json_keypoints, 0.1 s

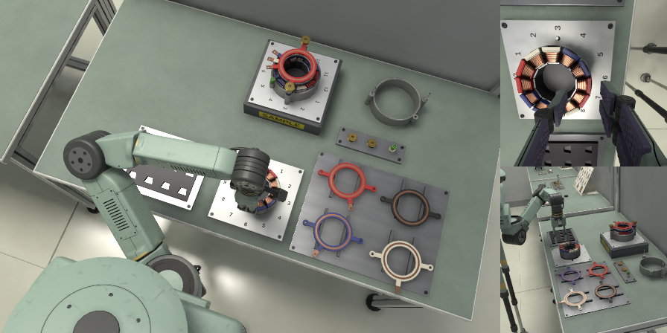R 493 -97 130, 0 0 -100, -100 0 0, 42. Base. Camera 243 -183 1193, 30 10 -95, 32 -95 0
{"arm": {"points": [493.5, -96.4, 250.1, 524.5, -96.5, 130.0, 462.3, -96.8, 130.1]}, "base": [0.0, 0.0, 0.000]}

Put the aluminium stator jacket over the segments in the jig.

{"arm": {"points": [493.4, -96.4, 249.9, 524.5, -96.5, 129.9, 462.3, -96.8, 129.9]}, "base": [1.8, -3.6, 0.000]}
